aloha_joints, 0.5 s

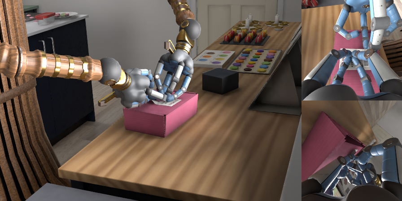R joints 57 67 -115 104 110 -32 -59, 601 -25 901, 6 82 -57, 11 57 82, 26, tips 0 1 178, 34 0 132, 0 47 179, -34 0 133. L joints 39 80 -117 89 130 -39 57, 659 12 902, -11 -70 -71, -78 -38 50, 8, tips 0 14 179, 14 0 179, 0 -14 179, -14 0 179. Torso joints 415. Base. Camera 1202 -1338 1411, -38 86 -34, 92 39 -5
[0.674, 1.404, -2.048, 1.558, 2.275, -0.675, 0.996, 0.04, 0.000, 0.014, 0.179, 0.014, 0.000, 0.179, 0.000, -0.014, 0.179, -0.014, 0.000, 0.179, 0.991, 1.172, -2.003, 1.809, 1.921, -0.562, -1.027, 0.13, 0.000, 0.001, 0.178, 0.034, 0.000, 0.132, 0.000, 0.047, 0.179, -0.034, 0.000, 0.133, 0.415, 0.000, 0.000, 0.000]

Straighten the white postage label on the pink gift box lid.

[0.672, 1.399, -2.048, 1.551, 2.275, -0.679, 0.994, 0.09, 0.000, 0.014, 0.179, 0.014, 0.000, 0.179, -0.003, -0.023, 0.183, -0.017, 0.000, 0.180, 1.005, 1.169, -2.001, 1.808, 1.925, -0.575, -1.040, 0.13, 0.000, 0.000, 0.179, 0.034, 0.000, 0.132, 0.000, 0.047, 0.179, -0.034, 0.000, 0.133, 0.414, 0.000, 0.000, 0.000]
